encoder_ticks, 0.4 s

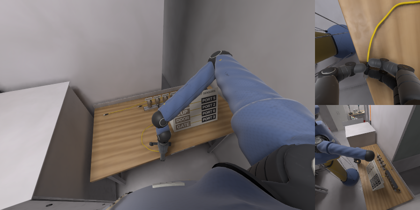R joints 84 29 -128 135 -62 -32 -153, 396 -131 30, 0 0 -100, 96 -29 0, 4, tips 0 -15 158, 15 11 159, -15 13 159. Torso joints 886. Base. Head -15 48. Camera 133 -26 849, 64 -17 -75, -26 -97 0
3004,2374,593,3580,1338,1686,307,4,0,-15,158,15,11,159,-15,13,159,886,0,0,2048,1877,2595

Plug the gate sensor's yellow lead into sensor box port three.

3050,2371,615,3607,1315,1722,467,0,0,-7,154,15,6,157,-15,7,157,885,0,0,2048,1878,2595
